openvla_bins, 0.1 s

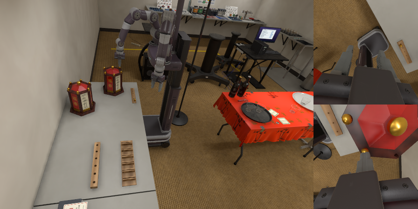R -363 -386 1728, -14 77 62, -99 -6 -16, 0. L -4 -127 1362, -13 76 63, -81 -45 37, 56. Base. Camera 1105, 13 -76 -63

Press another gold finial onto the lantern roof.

128 125 125 128 128 128 1 128 128 128 128 128 128 152 128 128 128
